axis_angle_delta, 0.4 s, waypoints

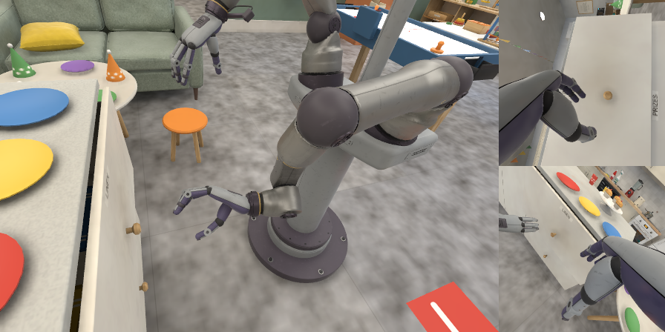R 461 -184 873, 0 0 -100, 97 26 0, 106, tips 16 -12 136, 28 115 137, 5 116 138, -18 116 134. L 604 130 645, 89 15 -43, -38 76 -52, 66, tips 17 -10 137, 26 -92 138, 5 -93 138, -16 -93 134. Camera 686 489 1186, -40 -61 -68, -88 45 11

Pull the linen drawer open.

right position: 0.0 0.0 0.0; thumb: 0.0 0.0 0.0
left position: 4.3 -3.8 -3.7; rotation: 0.45 -0.72 -0.53 25.7; gripper: 6.6; thumb: 0.0 0.0 0.0; index: 0.0 0.0 0.0; middle: 0.0 0.0 0.0; ring: 0.0 0.0 0.0
